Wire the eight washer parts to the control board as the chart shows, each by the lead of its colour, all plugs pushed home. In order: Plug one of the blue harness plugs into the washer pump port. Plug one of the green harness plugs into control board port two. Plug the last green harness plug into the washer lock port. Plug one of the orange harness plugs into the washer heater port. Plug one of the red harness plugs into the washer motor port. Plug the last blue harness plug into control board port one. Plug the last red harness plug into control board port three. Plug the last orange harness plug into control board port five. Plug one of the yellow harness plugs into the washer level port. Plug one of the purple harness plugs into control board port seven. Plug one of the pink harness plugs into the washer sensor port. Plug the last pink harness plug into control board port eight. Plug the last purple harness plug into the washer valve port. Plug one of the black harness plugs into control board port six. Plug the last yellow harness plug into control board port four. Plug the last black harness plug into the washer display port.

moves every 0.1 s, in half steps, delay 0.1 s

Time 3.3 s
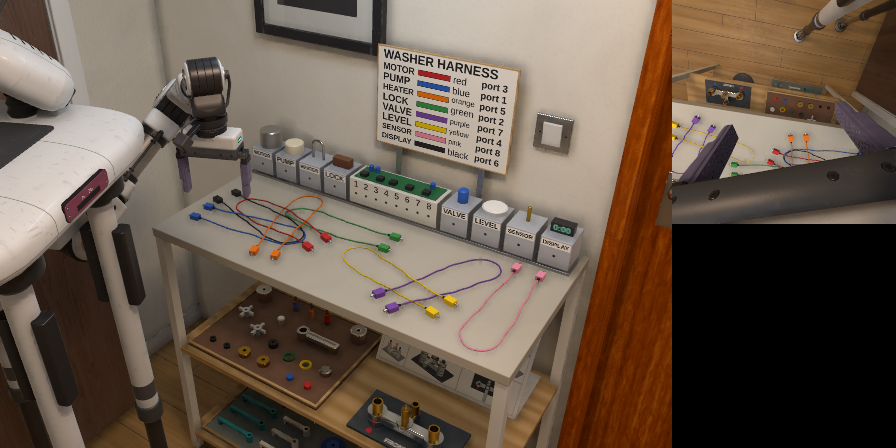C532 R441661545499600499402500520110e410643619

hold
B500499499
B500495496
B500489492
B500483487
B499478483
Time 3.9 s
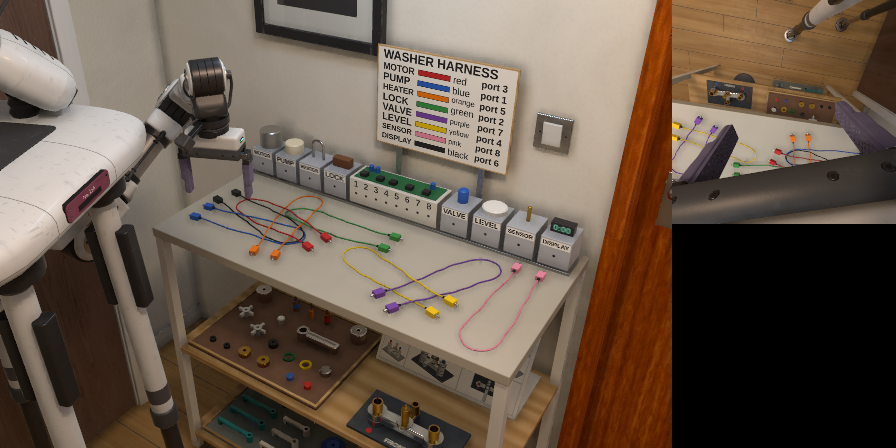C532 R444661543500600499402500522110e416643617

B499473479
B499469476
B499465472
B498462470
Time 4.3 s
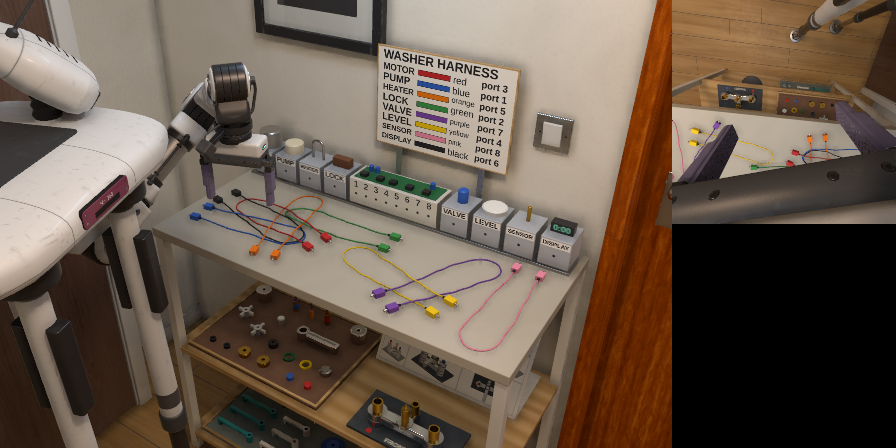C532 R457661534499600499404500528110e435643610

B498459468
B498457466
B498455465
B498455465
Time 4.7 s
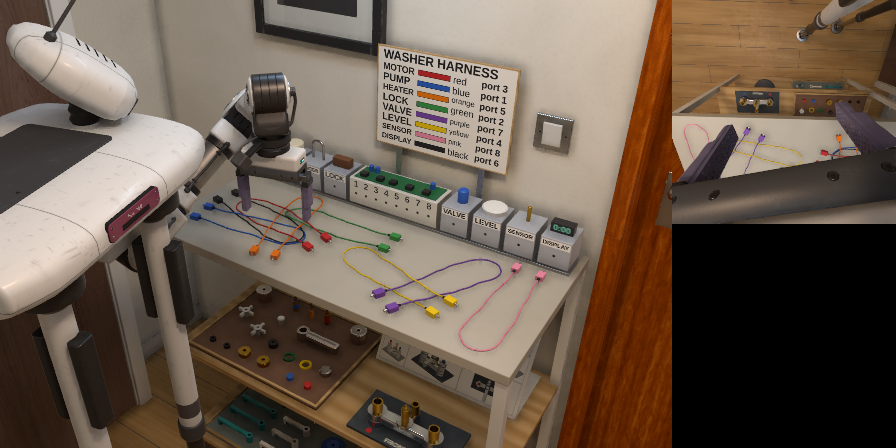C532 R474661521499600499406500535110e455643600

B498455465
B498456465
B498457466
B498459468
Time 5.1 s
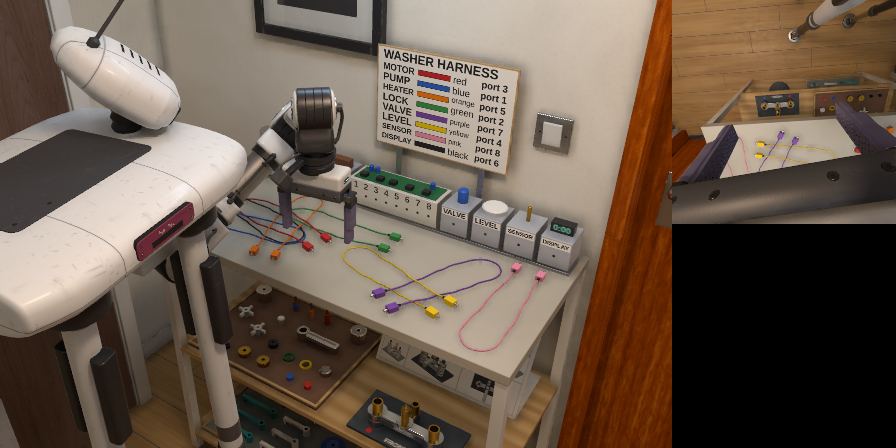C532 R493661504499600499410500544110e482643584

B498462470
B498465473
B499469476
B499474479
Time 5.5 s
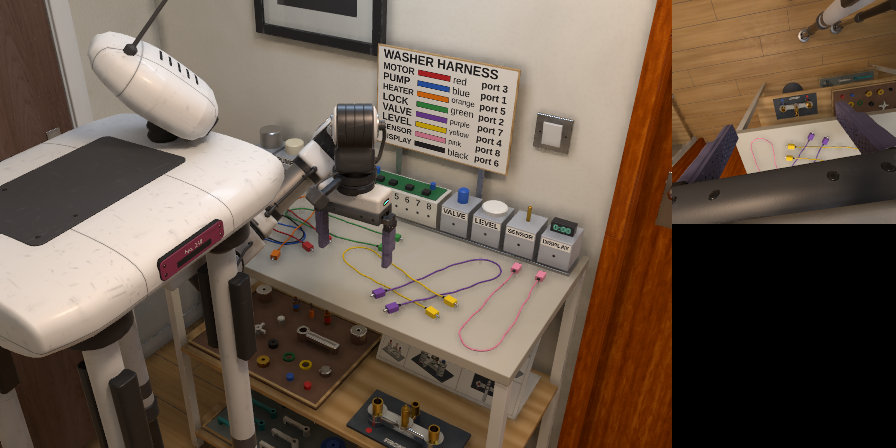C532 R509661485499600500415500553110e508643565

B500479483
B500484487
B500489492
hold
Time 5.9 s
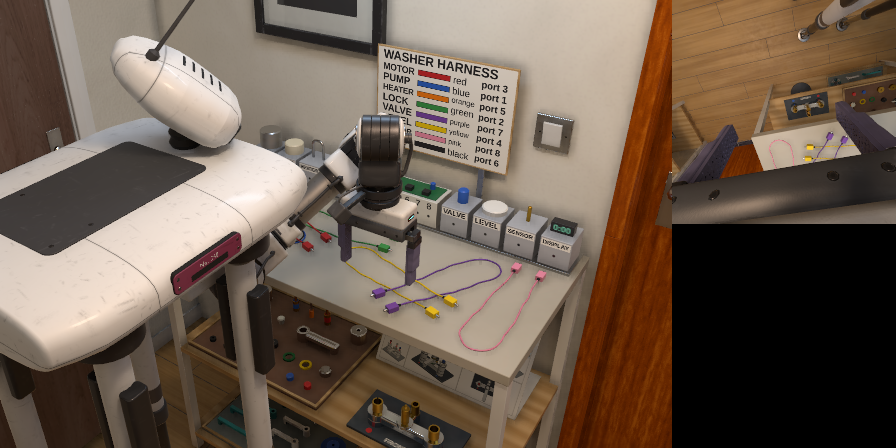C532 R517661476499600500418499557110e517643557

hold
hold
hold
hold
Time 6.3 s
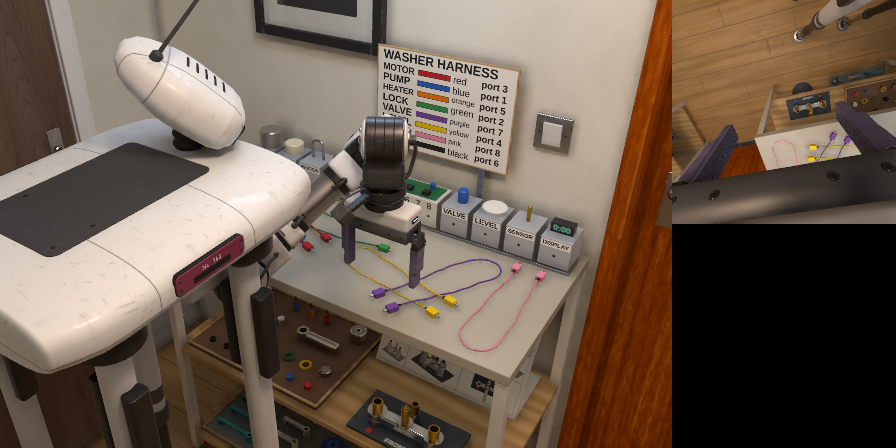C532 R517661476499600500418500557110e517643557

hold
hold
R500498500
R500488500e500488500
R500474500e500474500
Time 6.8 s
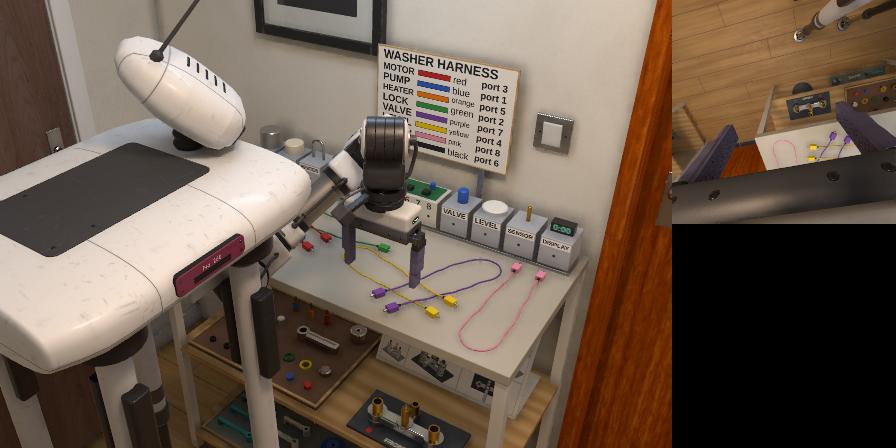C532 R517661476499600500418500557110e517643557

R500460500e500460500
R500450500e498452498
R500446500e498450498
R500448500e498452498
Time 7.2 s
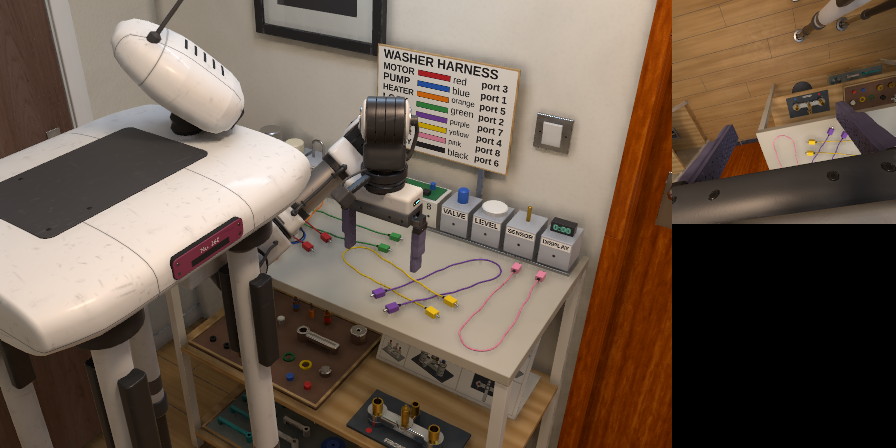C532 R517650476499600500418500557110e517634556

R500454500e500454498
R500456500e500456500
R500458500e500458500
R500458500e500458500
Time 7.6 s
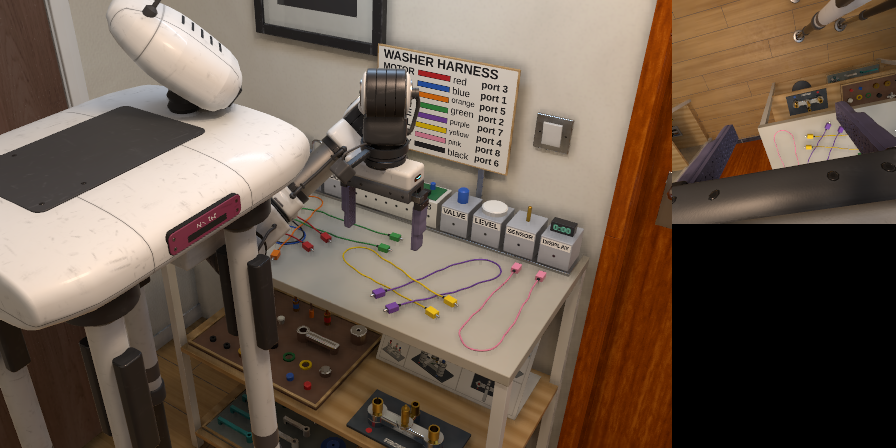C532 R517641476499600500418500557110e517624556

R500458500e500458500
R500460500e500458500
R500462500e500460500
R500468500e502462502
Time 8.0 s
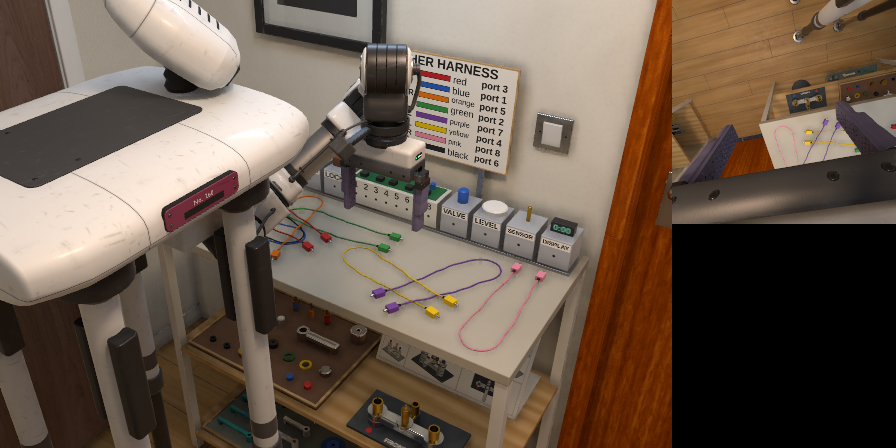C532 R517634476499600500418500557110e517618556

R500482500e503474505
R500494500
hold
hold
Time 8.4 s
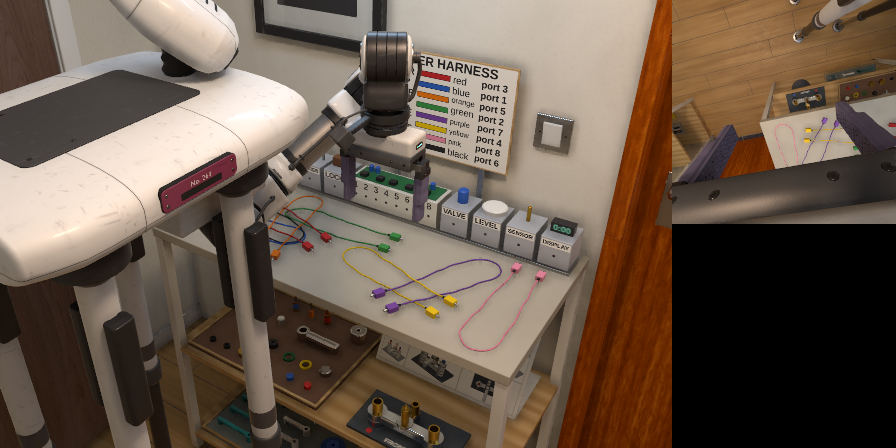C532 R517630476499600500418500557110e518613557

hold
hold
E510501
E534503
E568506
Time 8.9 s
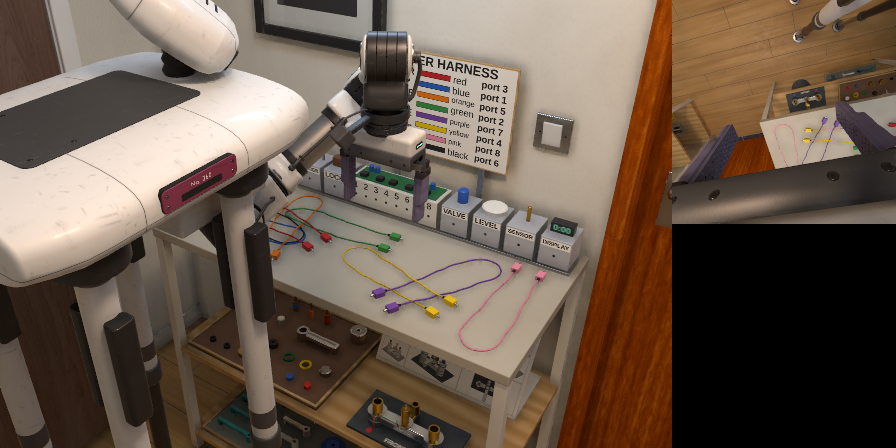C532 R517630476499600500418500557110e518613557

E601508
E623510
E629511
E617510
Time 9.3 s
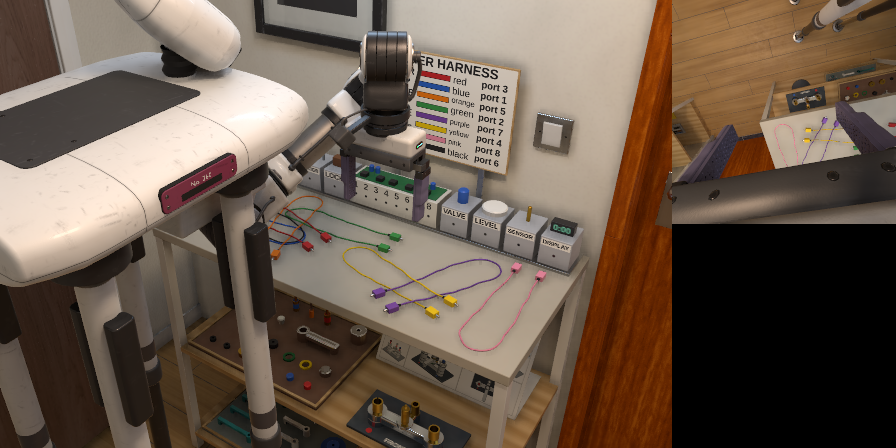C532 R517630476499600500418500557110e518613557

E588508
hold
hold
hold
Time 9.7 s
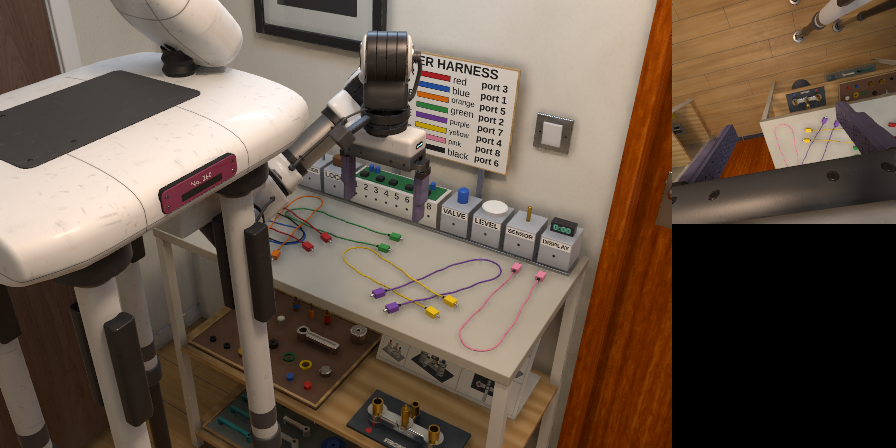C532 R517630476499600500418500557110e518613557

hold
hold
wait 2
R505506507500498500460
R509514513502494499460
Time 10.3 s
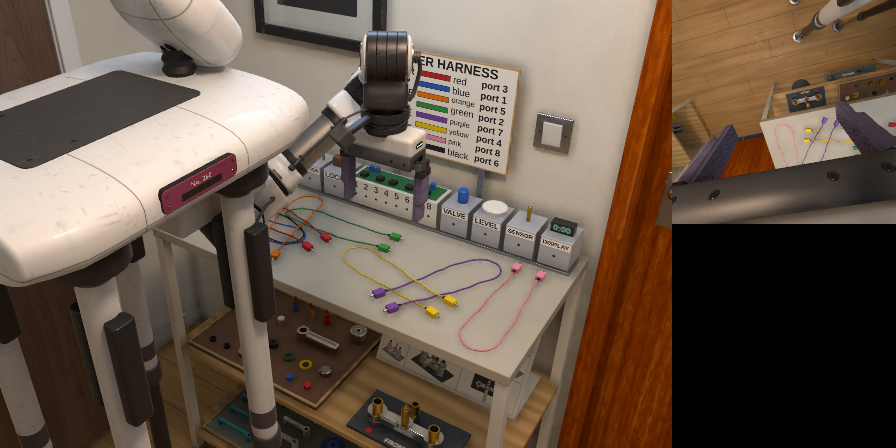C532 R517630476499600500418500557110e517613557

R520528525503490498460
R531538537505486497500
R541554552508480497500
R550566565509474496460
